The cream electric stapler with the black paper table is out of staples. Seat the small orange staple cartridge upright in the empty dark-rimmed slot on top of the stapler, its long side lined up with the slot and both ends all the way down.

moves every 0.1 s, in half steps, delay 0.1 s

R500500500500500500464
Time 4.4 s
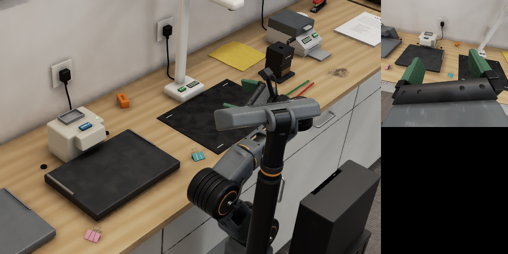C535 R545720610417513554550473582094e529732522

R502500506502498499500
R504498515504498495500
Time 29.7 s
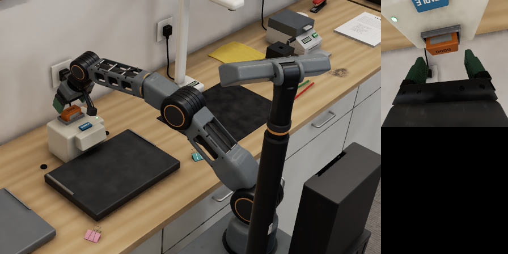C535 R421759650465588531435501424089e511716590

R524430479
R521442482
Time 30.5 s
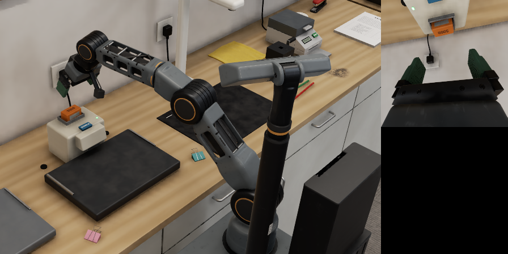C535 R427743645465588531435501424094e516710586

hold
hold
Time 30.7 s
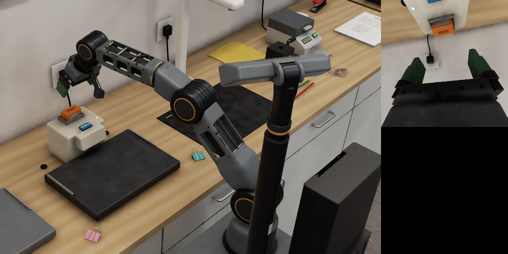C535 R427743645465588531435501424094e516710586

hold
hold
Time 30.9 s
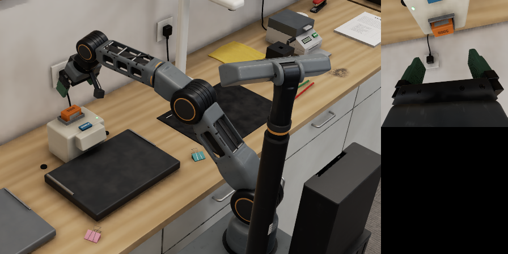C535 R427743645465588531435501424094e516710586

hold
hold
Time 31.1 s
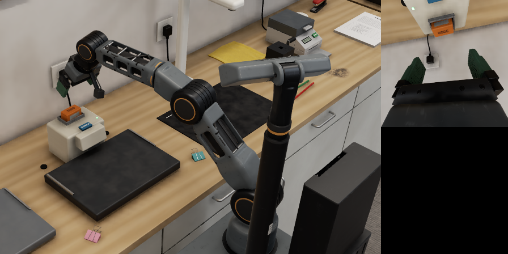C535 R427743645465588531435501424094e516710586

done
